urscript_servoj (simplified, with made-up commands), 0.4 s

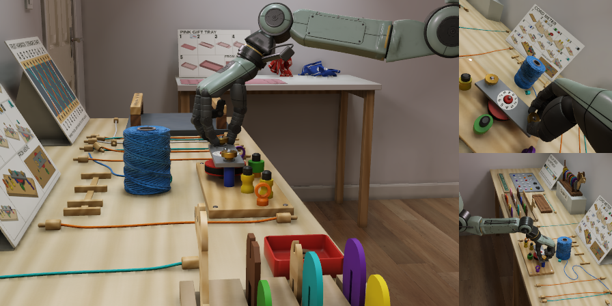R joints 9 9 90 19 -66 -31, 625 -9 84, 0 0 -100, 94 34 0, 15, tips 18 37 149, 31 72 150, 8 72 150, -13 49 77. Torso joints 782. Camera 514 1228 318, 7 -97 -21, -100 -8 1
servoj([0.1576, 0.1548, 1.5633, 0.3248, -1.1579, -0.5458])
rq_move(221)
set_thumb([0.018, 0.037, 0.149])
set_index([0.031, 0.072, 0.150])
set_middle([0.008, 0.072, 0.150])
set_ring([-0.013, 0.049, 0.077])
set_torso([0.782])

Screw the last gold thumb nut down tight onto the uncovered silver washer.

servoj([0.1057, 0.1208, 1.5995, 0.1651, -1.0914, -0.2730])
rq_move(250)
set_thumb([0.020, 0.042, 0.148])
set_index([0.030, 0.071, 0.150])
set_middle([0.009, 0.072, 0.150])
